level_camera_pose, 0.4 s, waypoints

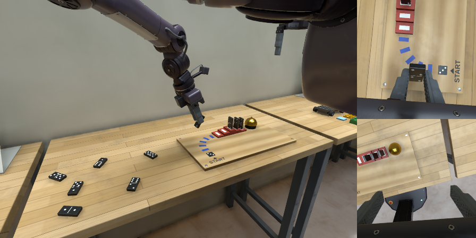R 418 42 740, 0 100 0, 98 0 22, 110. L 64 255 628, 35 92 16, 40 1 -92, 24. Base. Camera 379, -1 38 93, 100 2 0
R604510435500600500598500522110 L516564407535592516540501408024 B500500500

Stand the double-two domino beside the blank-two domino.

R604511435 L535568424571563532540501409021
